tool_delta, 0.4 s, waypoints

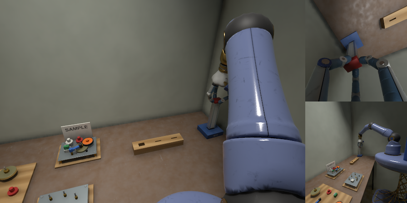R 305 385 697, -6 100 8, -79 -9 61, 25, tips 0 -22 144, 13 9 144, -21 10 144. Base. Camera 586, 1 50 87, 100 -2 0

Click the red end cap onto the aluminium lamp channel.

R501499508500501500485t499516493i497498499m521480484 B500500500
